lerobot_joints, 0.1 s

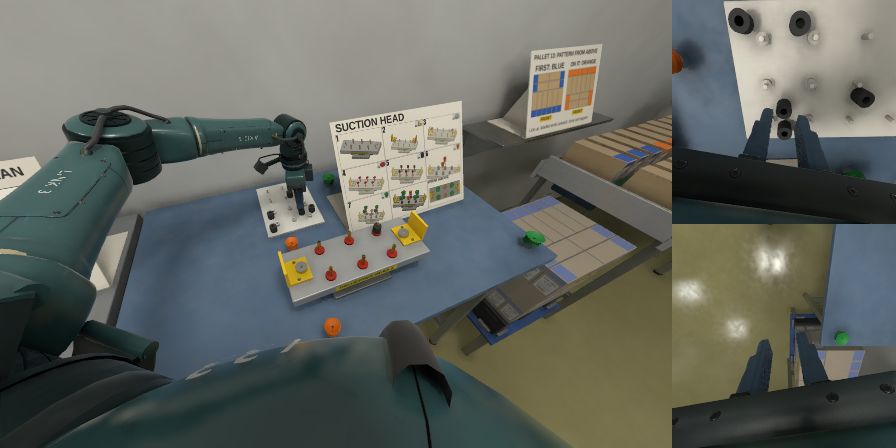R joints 120 73 -92 100 -76 115 -110, 391 -401 1162, 0 0 -100, 64 77 0, 29. L joints 91 36 -105 68 -83 77 145, 572 255 909, 0 0 -100, 92 39 0, 26. Torso joints 410. Base. Head 15 46. Camera 107 21 1339, 67 18 -72, 26 -97 0
{"right_j1.pos": 120.0, "right_j2.pos": 72.7, "right_j3.pos": -91.8, "right_j4.pos": 99.6, "right_j5.pos": -75.7, "right_j6.pos": 114.7, "right_j7.pos": -110.4, "right_grip.pos": 26, "left_j1.pos": 91.0, "left_j2.pos": 35.6, "left_j3.pos": -105.4, "left_j4.pos": 68.3, "left_j5.pos": -83.5, "left_j6.pos": 76.6, "left_j7.pos": 144.5, "left_grip.pos": 24, "t1.pos": 410.0, "forward.pos": 0.0, "left.pos": 0.0, "turn_left.pos": 0.0, "pan.pos": 15.0, "tilt.pos": 46.0}

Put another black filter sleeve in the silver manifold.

{"right_j1.pos": 120.0, "right_j2.pos": 72.6, "right_j3.pos": -91.8, "right_j4.pos": 99.6, "right_j5.pos": -75.7, "right_j6.pos": 114.7, "right_j7.pos": -110.4, "right_grip.pos": 26, "left_j1.pos": 90.2, "left_j2.pos": 35.3, "left_j3.pos": -105.5, "left_j4.pos": 67.9, "left_j5.pos": -83.8, "left_j6.pos": 75.7, "left_j7.pos": 144.3, "left_grip.pos": 24, "t1.pos": 410.0, "forward.pos": 0.0, "left.pos": 0.0, "turn_left.pos": 0.0, "pan.pos": 15.0, "tilt.pos": 46.0}
